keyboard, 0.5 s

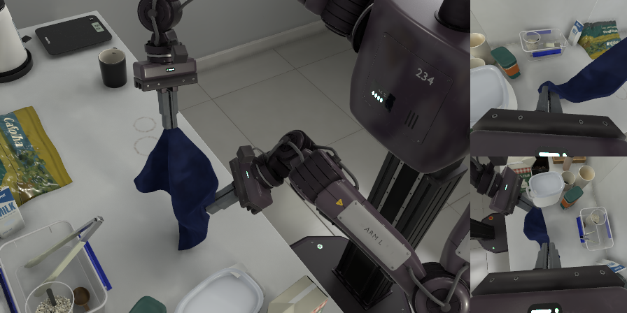R -80 654 689, 10 90 -43, -87 -14 -48, 2. L 12 780 584, -74 66 -14, -21 -3 98, 2. Camera 979, 5 73 68, 100 -7 0

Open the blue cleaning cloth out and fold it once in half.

R> a56 f8 w28 k2 q2 j3 x2 L> a45 r50 s6 k1 e20 j2 x2
